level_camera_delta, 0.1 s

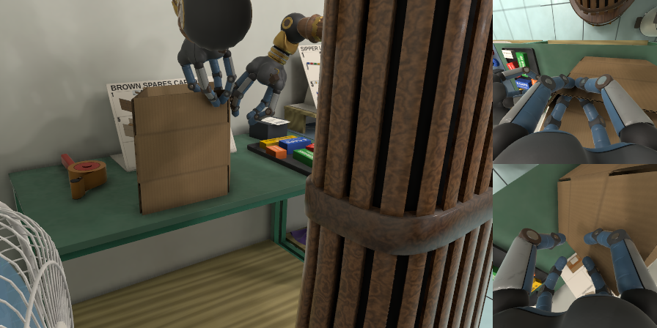R -3 285 1268, -50 87 2, -67 -40 63, 56, tips 0 -38 179, 38 0 179, 0 38 179, -38 0 179. L -75 216 1122, 25 96 13, -19 18 -97, 7, tips 0 14 178, 13 0 177, 0 -13 177, -12 -1 177. Base. Camera 1296, 0 33 94, 100 -1 0

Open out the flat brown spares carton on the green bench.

R494501494497502500501t500500500i501500501m500500501r500500500 L500501500500500500493t500497498i494495497m503507496r503504499 B500500500
